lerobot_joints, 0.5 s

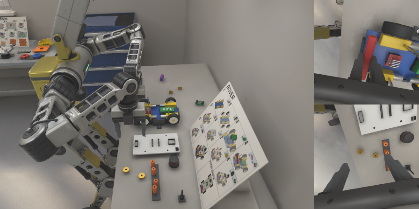R joints 128 82 -107 118 -75 106 -53, 330 -359 183, -1 0 -100, 100 1 -1, 78. L joints 106 3 -103 104 103 -74 8, 321 -61 71, 0 0 -100, 100 1 0, 15. Torso joints 370. Base. Camera 419 -968 753, 1 81 -59, 100 -4 -3
{"right_j1.pos": 128.5, "right_j2.pos": 81.6, "right_j3.pos": -107.1, "right_j4.pos": 118.5, "right_j5.pos": -74.8, "right_j6.pos": 106.1, "right_j7.pos": -52.6, "right_grip.pos": 71, "left_j1.pos": 105.9, "left_j2.pos": 3.0, "left_j3.pos": -103.2, "left_j4.pos": 104.0, "left_j5.pos": 103.1, "left_j6.pos": -74.3, "left_j7.pos": 7.7, "left_grip.pos": 14, "t1.pos": 370.3, "forward.pos": 0.0, "left.pos": 0.0, "turn_left.pos": 0.0}

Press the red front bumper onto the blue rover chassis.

{"right_j1.pos": 128.3, "right_j2.pos": 81.4, "right_j3.pos": -107.2, "right_j4.pos": 118.2, "right_j5.pos": -74.9, "right_j6.pos": 106.0, "right_j7.pos": -52.7, "right_grip.pos": 71, "left_j1.pos": 103.2, "left_j2.pos": 2.1, "left_j3.pos": -105.6, "left_j4.pos": 103.0, "left_j5.pos": 100.2, "left_j6.pos": -72.4, "left_j7.pos": 8.2, "left_grip.pos": 0, "t1.pos": 370.2, "forward.pos": 0.0, "left.pos": -0.1, "turn_left.pos": 0.0}
